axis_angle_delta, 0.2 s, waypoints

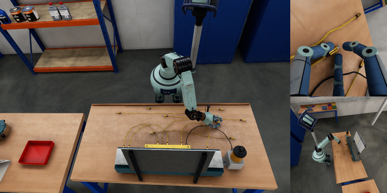R 427 361 23, -7 83 -55, 84 35 42, 21, tips 0 -19 147, 16 9 147, -16 9 147. Base. Camera 1204 -18 1310, -62 -11 -78, -6 99 -10

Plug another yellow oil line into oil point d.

position: 0.1 -0.2 0.0; rotation: 0.23 -0.66 -0.72 0.1; gripper: 2.1; thumb: 0.0 0.0 0.0; index: -0.1 0.0 0.0; middle: 0.0 0.0 0.0
